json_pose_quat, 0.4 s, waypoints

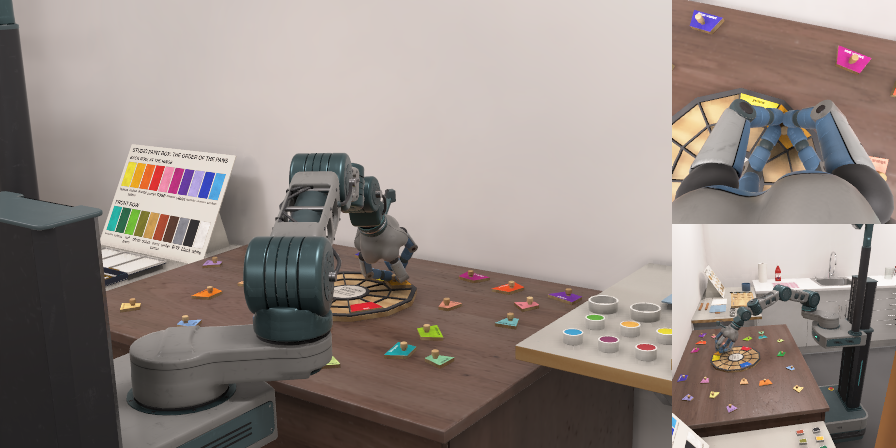R 801 170 897, 62 16 -77, -35 -82 -46, 13, tips 0 -13 154, 10 0 152, 0 19 155, -18 0 156. Base. Camera -790 -1042 1508, 73 63 -25, 64 -76 -5
{"arm": {"position": [0.801, 0.170, 0.897], "rotation": [0.169, -0.906, 0.250, -0.297], "gripper": 0.013, "thumb": [0.000, -0.013, 0.154], "index": [0.010, 0.000, 0.152], "middle": [0.000, 0.019, 0.155], "ring": [-0.018, 0.000, 0.156]}, "base": [0.000, 0.000, 0.000]}

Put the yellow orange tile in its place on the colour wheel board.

{"arm": {"position": [0.801, 0.170, 0.891], "gripper": 0.018, "thumb": [0.000, -0.021, 0.156], "index": [0.020, 0.000, 0.156], "middle": [0.000, 0.020, 0.155], "ring": [-0.020, 0.000, 0.156]}}
